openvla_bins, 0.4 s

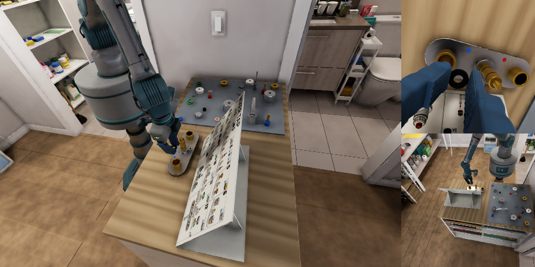R -96 37 691, 12 58 80, 27 -80 54, 22. Base. Camera 615, -8 -71 -70

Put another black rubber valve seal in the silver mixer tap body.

129 151 137 128 128 128 55 128 128 128
